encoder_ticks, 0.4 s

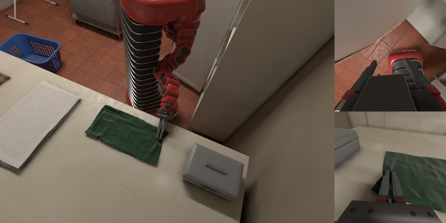R joints 107 9 27 27 30 -24 -149, -258 -717 917, -52 -74 -43, -81 59 -3, 5. L joints -6 4 -33 36 -87 -39 -50, 407 169 697, 0 0 -100, 0 -100 0, 80. Torso joints 566. Camera -451 -1032 1750, 29 45 -84, 92 -38 12
3270,2155,2358,2355,2394,1776,357,5,1977,2098,1671,2457,1057,1605,1484,80,566

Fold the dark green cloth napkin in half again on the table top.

3329,2174,2317,2372,2356,1745,527,0,1977,2098,1671,2457,1057,1605,1484,80,566
